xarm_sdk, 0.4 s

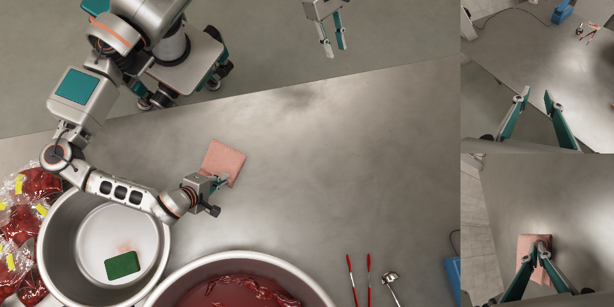R 610 -413 49, 21 65 -73, 34 -75 -57, 3. L 685 93 192, 63 -22 -74, -33 -94 0, 36. Camera 748 -588 1219, -14 21 -97, 83 55 0
right.set_servo_cartesian([610.0, -413.1, 49.0, -142.2, -22.1, 8.3])
right.set_gripper_position(15)
left.set_servo_cartesian([685.4, 92.7, 192.3, -179.8, -42.1, -19.7])
left.set_gripper_position(213)

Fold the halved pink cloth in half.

right.set_servo_cartesian([614.9, -415.5, 49.1, -142.3, -22.2, 9.7])
right.set_gripper_position(1)
left.set_servo_cartesian([685.3, 92.8, 192.6, -179.9, -42.1, -19.6])
